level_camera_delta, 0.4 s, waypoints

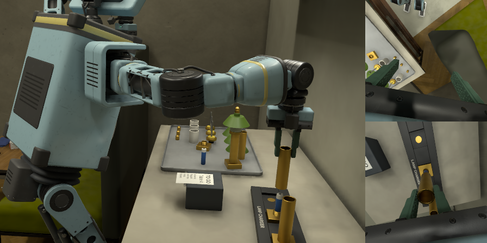R 286 343 922, 0 100 0, 99 0 -11, 31. L -246 169 1667, 0 100 0, -64 0 77, 110. Base. Camera 1382, 1 28 96, 100 -4 0

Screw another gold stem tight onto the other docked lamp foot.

R499511500500500501493 L500500500 B500500500
